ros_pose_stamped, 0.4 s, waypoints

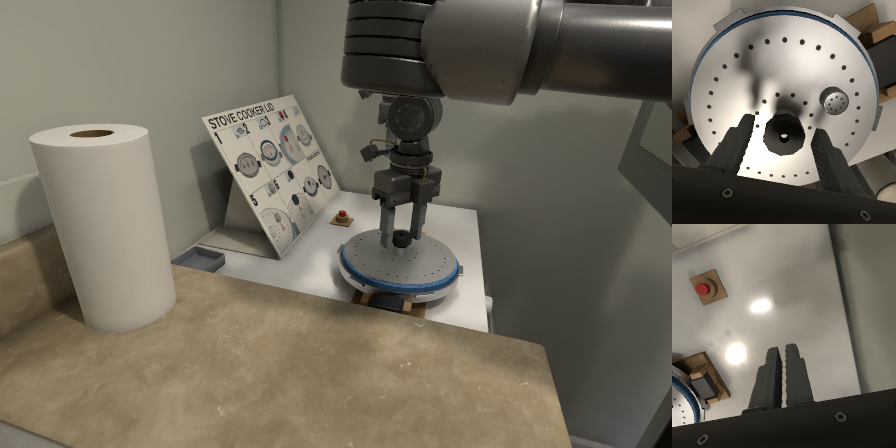R 579 -257 161, 0 0 -100, 0 -100 0, 6. L 469 49 93, -1 0 -100, -57 -82 1, 57. Base. Camera 360 645 391, 33 -84 -43, -92 -38 4
right_pose: {position: {x: 0.5787, y: -0.2572, z: 0.1606}, orientation: {x: 1.000, y: 0.000, z: 0.000, w: 0.001}}
right_gripper: {position: 0.0060}
left_pose: {position: {x: 0.4691, y: 0.0488, z: 0.0928}, orientation: {x: 0.954, y: -0.300, z: -0.005, w: 0.002}}
left_gripper: {position: 0.0571}
base: {forward: 0.0000, left: 0.0000, turn_left: 0.000}

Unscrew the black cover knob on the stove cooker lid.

right_pose: {position: {x: 0.5787, y: -0.2573, z: 0.1606}, orientation: {x: 1.000, y: 0.000, z: 0.000, w: 0.000}}
right_gripper: {position: 0.0080}
left_pose: {position: {x: 0.4683, y: 0.0486, z: 0.0934}, orientation: {x: 0.846, y: -0.533, z: -0.006, w: 0.001}}
base: {forward: 0.0001, left: 0.0000, turn_left: 0.000}
